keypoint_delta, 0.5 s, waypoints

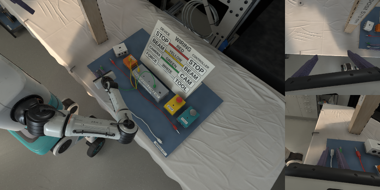R -298 935 523, -50 54 68, 80 0 59, 31. L -635 612 739, 16 96 24, 83 0 -56, 128. Base. Camera 976, 0 93 36, 100 0 0

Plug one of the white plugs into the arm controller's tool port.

R498514502508500506493500494 L500500500 B500500500
